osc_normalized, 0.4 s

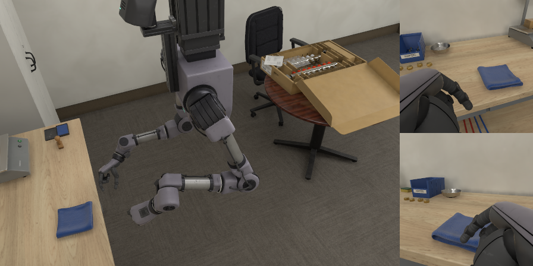R 460 -78 90, 14 64 -76, 97 7 23, 29, tips 15 16 125, 23 77 126, 5 44 74, -11 40 66, -27 38 60. L 340 202 196, 3 -53 -85, -100 -10 2, 29, tips 15 -16 124, 23 -77 126, 5 -43 74, -11 -40 66, -27 -38 59. Base. Camera 322 1084 1322, -21 -73 -65, -95 31 -4

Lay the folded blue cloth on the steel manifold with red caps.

[0.215, 0.049, -0.013, -0.012, 0.053, 0.013, 0.38, 0.000, 0.000, 0.000, 0.000, 0.000, 0.000, 0.000, 0.000, 0.000, 0.000, 0.000, 0.000, 0.000, 0.000, 0.000, 0.407, -0.276, -0.208, -0.067, -0.080, -0.102, 0.38, 0.000, 0.000, 0.000, 0.000, 0.000, 0.000, 0.000, 0.000, 0.000, 0.000, 0.000, 0.000, 0.000, 0.000, 0.000, 0.000, 0.000, 0.000]
